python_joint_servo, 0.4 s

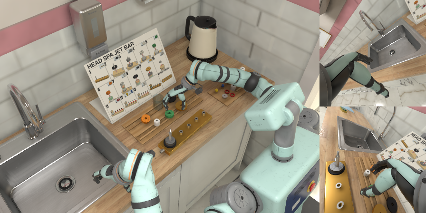R joints 89 37 -43 90 107 -95 58, 547 23 123, -18 17 -97, 74 67 -2, 55, tips 13 5 105, 20 73 105, 5 73 105. L joints 133 125 -77 115 136 -125 83, 356 478 272, 0 1 -100, -91 -42 -1, 81, tips 13 10 103, 18 -89 104, 3 -90 105. Torso joints 179. Base. Camera -89 690 1118, 50 -46 -73, -68 -73 -1
right.servo_j([1.553, 0.641, -0.742, 1.573, 1.860, -1.650, 1.018])
right.gripper.move(0.055)
right.move_thumb(0.013, 0.005, 0.105)
right.move_index(0.020, 0.073, 0.105)
right.move_middle(0.005, 0.073, 0.105)
left.servo_j([2.319, 2.178, -1.337, 1.999, 2.382, -2.187, 1.456])
left.gripper.move(0.081)
left.move_thumb(0.013, 0.010, 0.103)
left.move_index(0.018, -0.089, 0.104)
left.move_middle(0.003, -0.090, 0.105)
torso.move(0.179)
base.move(0.000, 0.000, 0.000)

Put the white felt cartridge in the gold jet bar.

right.servo_j([1.479, 0.732, -0.716, 1.525, 1.763, -1.666, 0.949])
right.move_middle(0.005, 0.074, 0.105)
left.servo_j([2.319, 2.179, -1.340, 2.001, 2.378, -2.183, 1.454])
